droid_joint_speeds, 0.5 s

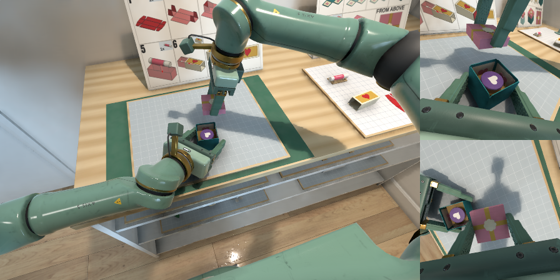R joints 88 39 -78 98 -127 102 -52, 522 -150 89, 5 20 -98, 98 -21 1, 58. L joints 61 19 -92 110 5 -56 -95, 459 -114 26, 62 -68 -38, -74 -67 0, 74. Torso joints 289. Base. Camera 155 -22 464, 55 -18 -82, -31 -95 0

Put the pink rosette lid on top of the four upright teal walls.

[-0.06, -0.01, -0.01, 0.43, -0.08, 0.01, 0.34, 0.52, 0.00, 0.00, 0.00, 0.00, 0.00, 0.00, 0.00, 0.36, 0.001, 0.000, 0.000, 0.000]
